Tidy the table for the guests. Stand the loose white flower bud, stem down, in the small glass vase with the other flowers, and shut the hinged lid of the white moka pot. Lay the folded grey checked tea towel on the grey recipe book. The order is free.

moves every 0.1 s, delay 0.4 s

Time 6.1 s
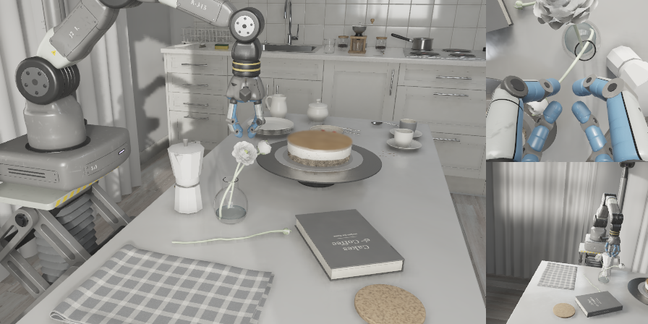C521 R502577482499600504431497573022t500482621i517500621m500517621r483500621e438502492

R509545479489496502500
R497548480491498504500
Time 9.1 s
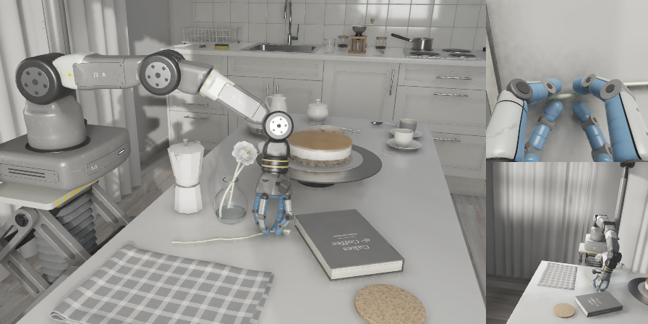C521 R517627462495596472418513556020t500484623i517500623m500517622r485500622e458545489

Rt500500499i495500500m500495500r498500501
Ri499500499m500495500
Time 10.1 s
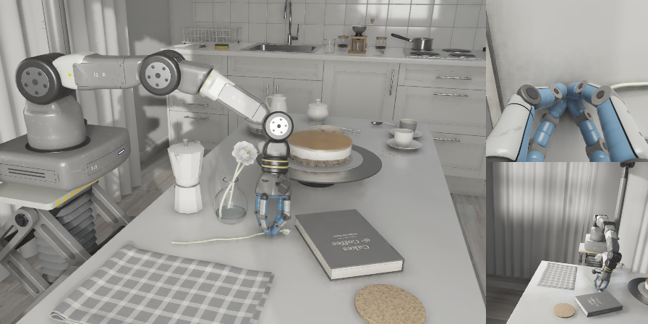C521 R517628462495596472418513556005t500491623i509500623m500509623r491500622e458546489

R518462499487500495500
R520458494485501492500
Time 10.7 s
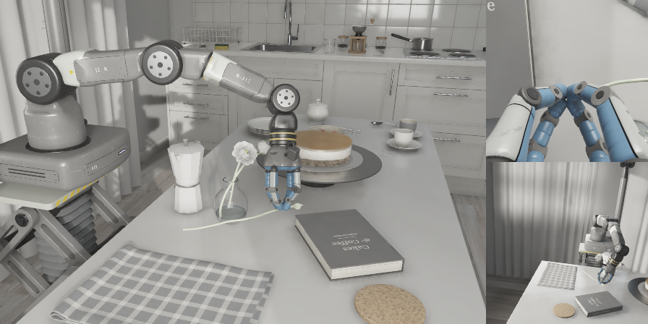C521 R524610463501590457419526553004t500491624i508500622m500508622r490500623e458541493

R501490495497500498500i497499499m498496498r507499497
R499496498499500499500i497499499m498497498r507499497
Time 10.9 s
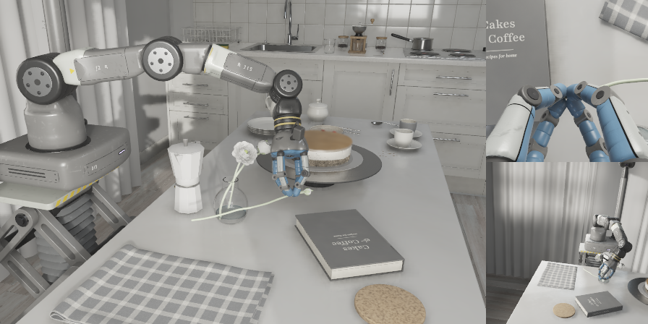C521 R528601460506585448422537551004t500491624i508500622m500508622r490500623e457539495

Ri497499498m498497498r507499496
Ri497499498m498497498r507499496
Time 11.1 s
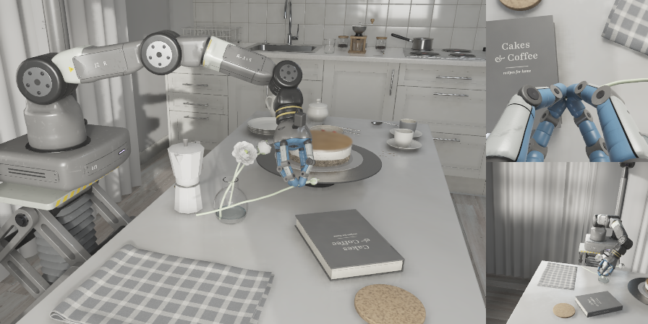C521 R529595457510582443424543549004t500491624i508500622m500508622r490500623e457536495

Ri497499498m498497498r507499496
Ri497499499m498497499r507499497
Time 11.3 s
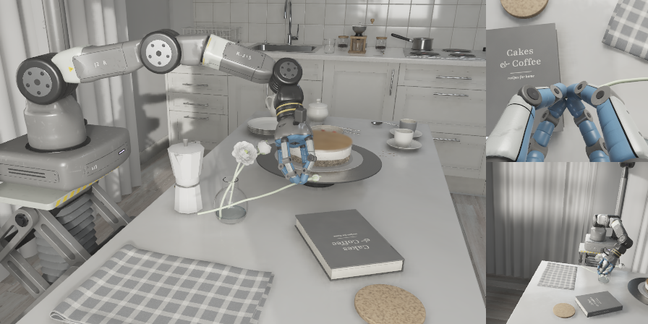C521 R530594456511581442425545548004t500491624i508500623m500508622r491500623e457535495

R499494497499501498500t499506497i497499499m498497499r507499497
R500486493498502495500i498499499m498497499r507499496
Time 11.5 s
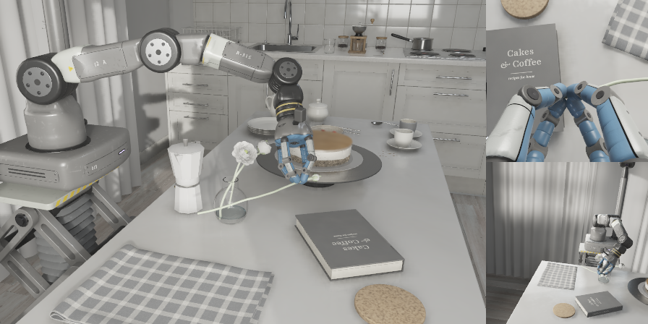C521 R530594456511581442425545549004t500491624i508500623m500508622r491500623e456534495

R500475489497504492500i498499499m498497499r507499496
R498464484496507489500i498499499m498497498r507499496
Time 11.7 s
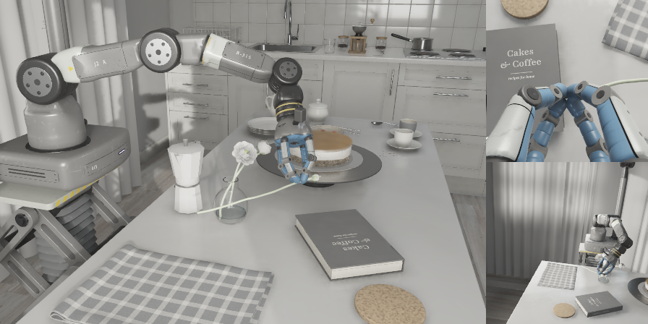C521 R530594456511581442425545549004t500491624i508500622m500508622r491500622e456534495

R492457481495508487500i498499499m498497498r507499496
R486455482493508486500i498499499m498497498r507499496
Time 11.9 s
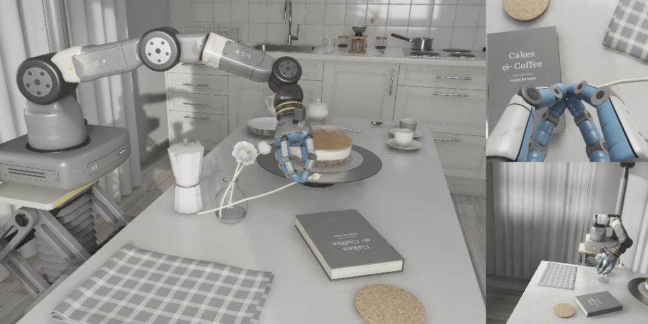C521 R530593456512580441426546549004t500491624i508500623m500508622r491500623e456534495

R478455488493509486500t499506497i498499499m498497499r507499496
R471457496493510486500t499506497i498499499m498498499r507499496
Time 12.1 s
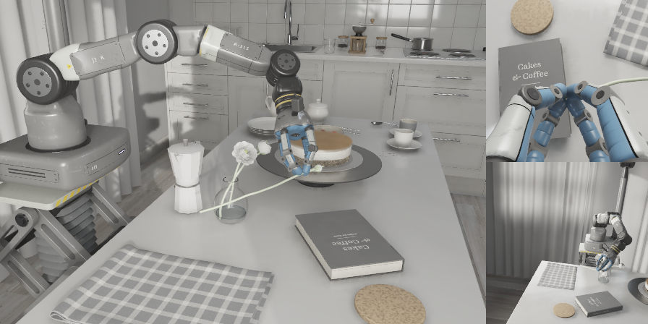C521 R530588454515578439430552550004t500491624i508500623m500508622r491500622e455530494

R467460505494510486500t499506497i498498499m498498499r507499496
R464465514494510486500t499506497i498498499m498498499r507499496
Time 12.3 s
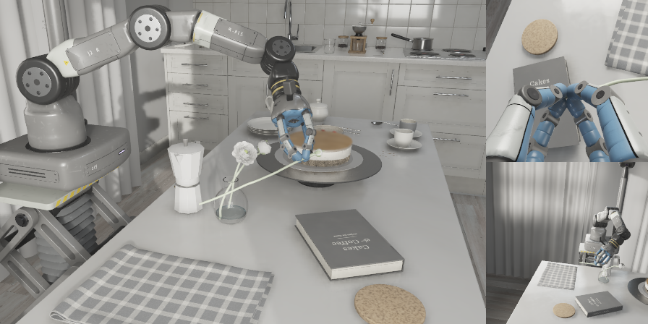C521 R529577448519573434441562552004t500491624i508500623m500508622r491500622e452522493

R464470521495510486500t499506497i498498499m498498499r507499496
R467475525495509485500t499506497i498498499m498498499r507499496
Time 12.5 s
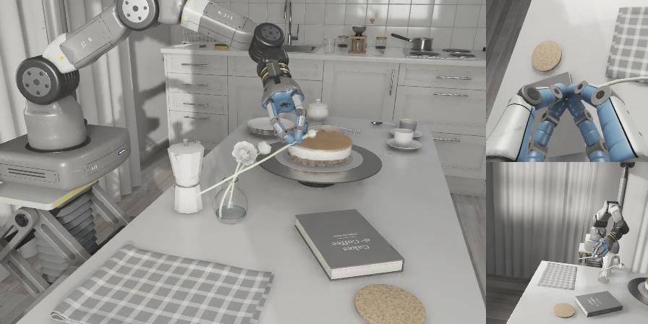C521 R525569447522568430449569552004t500491624i508500623m500508622r491500622e447513494

R472480526495508485500t499506497i498498499m498498499r507499496
R477484527496508485500t499506497i498498499m498498499r507499496
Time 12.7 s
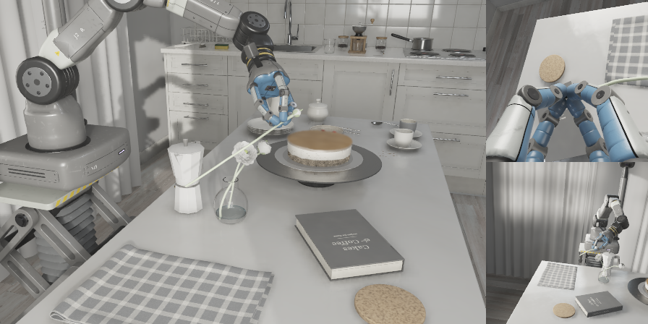C521 R516558448524561424464578552004t500491624i508500623m500508622r491500622e440504496

R482487527497508484500t499506497i498498499m498498499r507499496
R486490526497508484500t499506497i498498499m498498499r507499496
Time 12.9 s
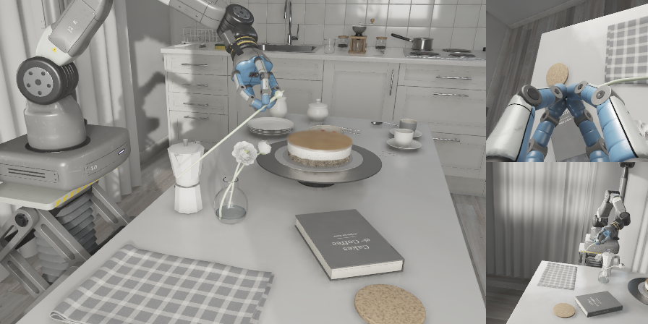C521 R510554452525557421474582551003t500491624i508500623m500508622r491500622e432497499

R488492525496507484500t499506497i498498499m498498499r507499496
R489493525496507484500t499506497i498498499m498498499r507499497
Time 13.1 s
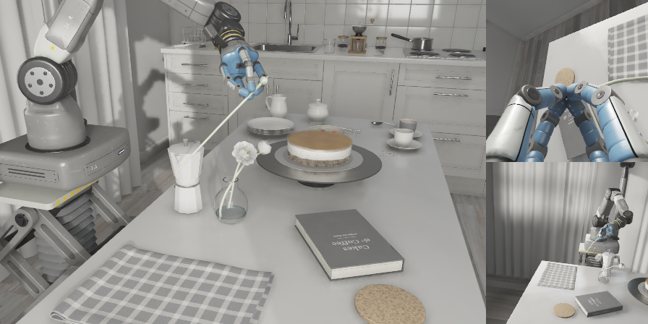C521 R503548459527549417490587548003t500491624i508500623m500508622r491500622e427493502

R489494524496507483500t499506497i498498499m498498499r507499497
R488496523495506484500i494500497m498498499r507498497
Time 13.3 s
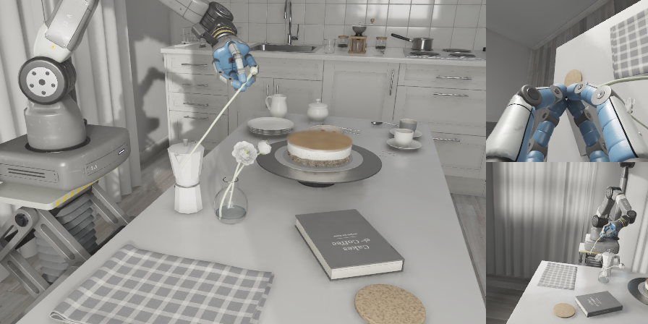C521 R500546464527545415500588547003t500491624i508500623m500508622r491500622e424491504

R488496522495506484500t499505497m498498499r507498496
R488497520495506483500m498498499r507498496
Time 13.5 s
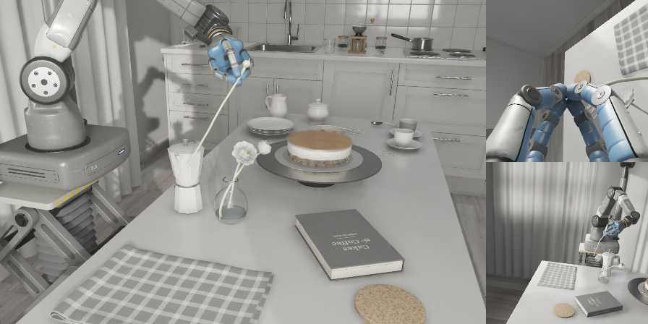C521 R497544471528538412517589543003t500491624i508500623m500508622r491500622e423490507

R490498515496506484500t499505497i497500498m498497499r507498496
R493499511497507486500t499505497m498497498r507498496
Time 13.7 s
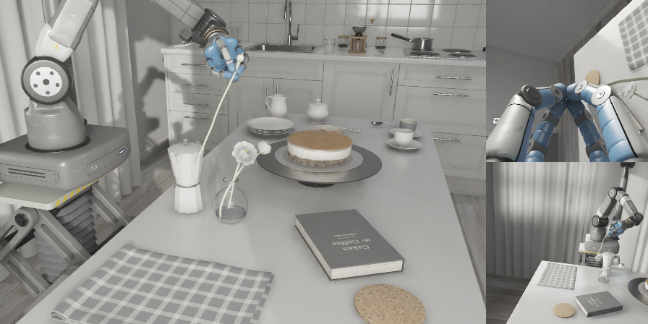C521 R495543476528531409530587539003t500491623i508500623m500508622r491500622e423491510

R496500506499506489500t499505497m498497498r507498496
R498500502500504492500m498498499r507498497
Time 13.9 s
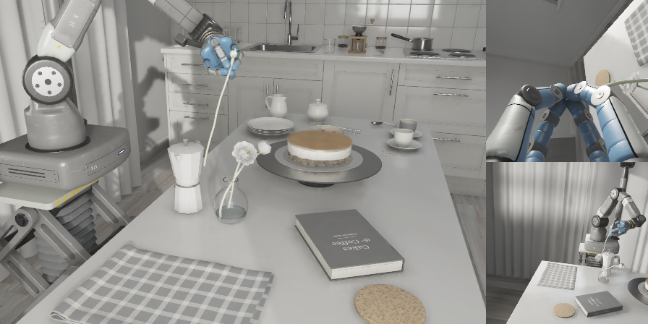C521 R493542481527524407542584534004t500491623i508500622m500508622r491500622e423492513

R499499499500502495500m498498499r507498496
R499499499m498498499r507498496
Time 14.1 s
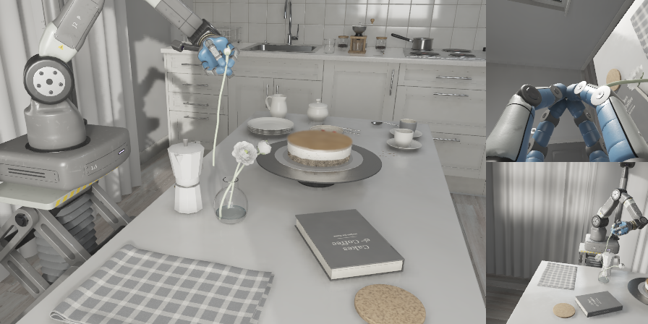C521 R491542485526518405554579530004t500491623i508500622m500508622r491500622e424493515

Rt499505498i496500498m498498499r507498496
Rm498498499r507498496
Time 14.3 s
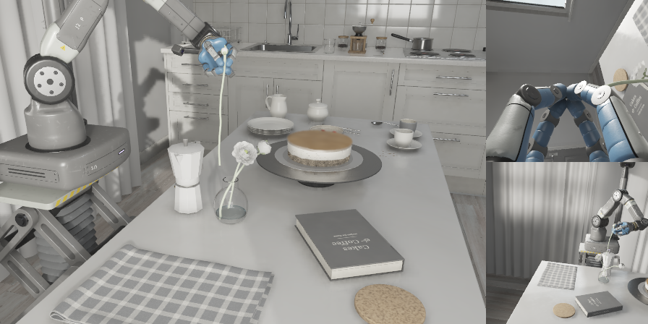C521 R490542486523516404561575527004t500491623i508500622m500508622r491500622e426494517

Rm498498499r507498496
R500502499t499505497m498498499r507498496
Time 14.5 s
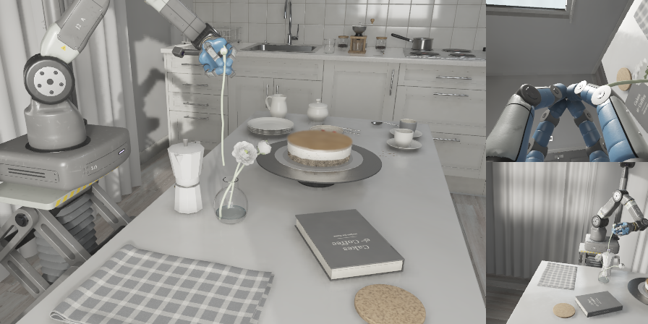C521 R490542486522515404563573526004t500491623i508500622m500508622r491500622e426495517

R502508499t499505497m498498499r507498496
R503513499501500501500t499505497m498498499r507498497
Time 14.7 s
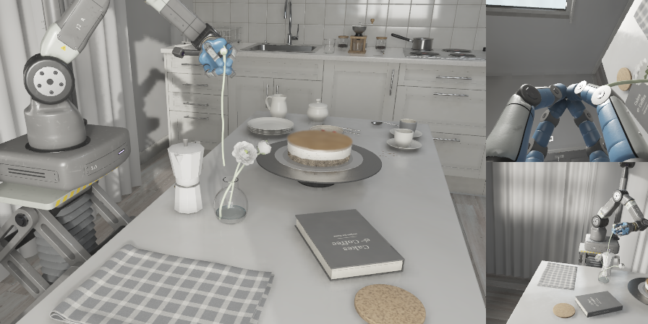C521 R490542486522515404563573526004t500491623i508500622m500508622r491500622e427495517

R503514499t499505498m498498499r507498497
R502513499t499505498m498498499r507498497
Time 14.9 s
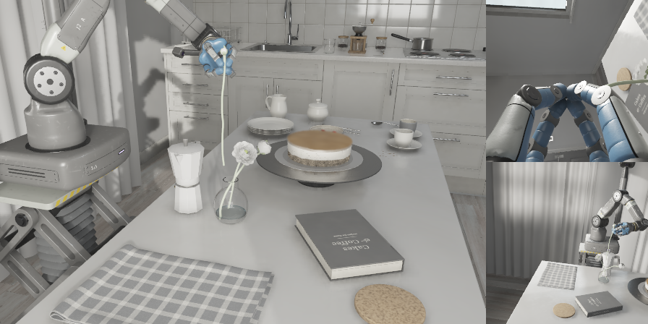C521 R491542486522515404563573526004t500491623i508500622m500508622r491500622e427495517

R500511499m498498499r507498496
R499512499t499505497m498498499r507498496
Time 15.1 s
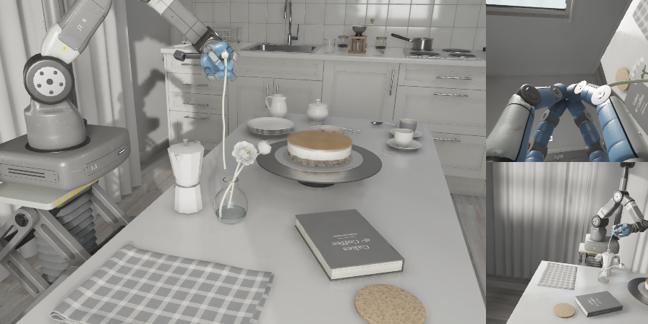C521 R491545486522515404563573526004t500491623i508500622m500508622r491500622e428496518

R499513499t499505497m498498499r507498496
R499514500t499505497m498498499r507498496
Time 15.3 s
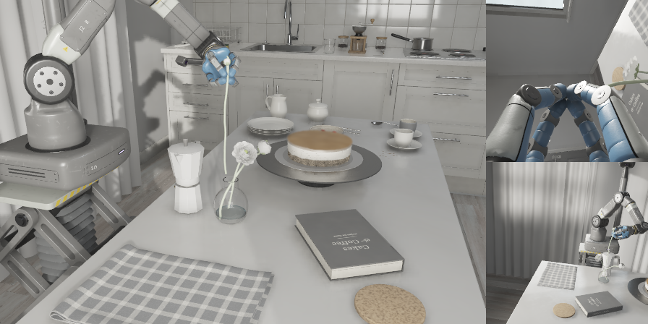C521 R492548486522516404562574526004t500491623i508500622m500508622r491500622e430498518

R499514501t499505498m498498500r507498497
R498515501t499505498i496499498m498498500r507498497
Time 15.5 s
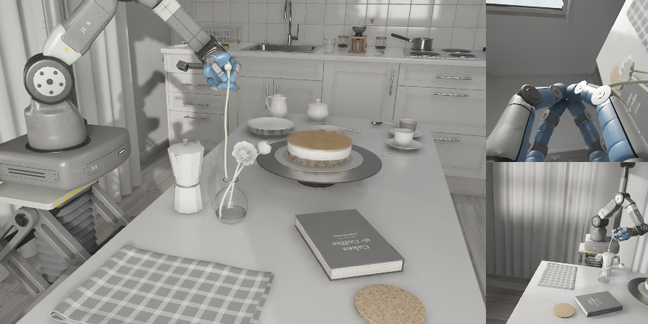C521 R493551486522516404562574526004t500491624i508500622m500508622r491500622e431499519

R498517501500500499500t499505498i496499498m498498500r507498497
R498518500500500498500t499505497i496499498m498498499r507498496
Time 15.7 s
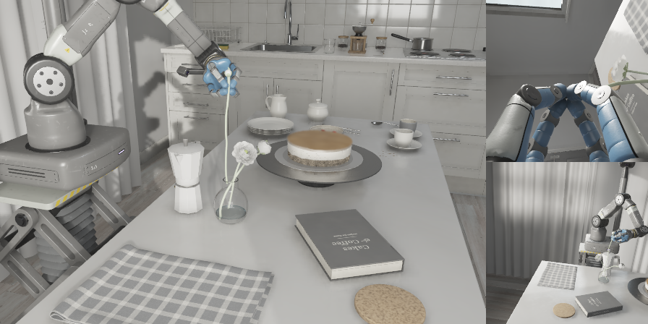C521 R493554486522516404562574526004t500491623i508500622m500508622r491500622e432500519

R497518500500500498500t499505497i496499498m498498499r507498496
R496518500t499505497i496499498m498498498r507498496
